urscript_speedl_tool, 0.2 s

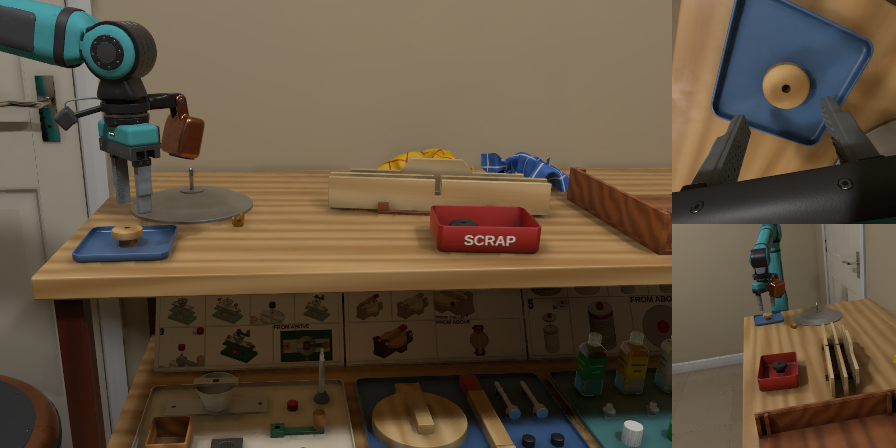R -310 265 957, 0 100 0, -67 0 75, 64. Camera 340, 0 30 95, 100 -1 0

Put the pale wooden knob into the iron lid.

speedl(in_tool([0.013, 0.006, 0.015, 0.00, 0.00, 0.00]), a=5)
rq_move(108)
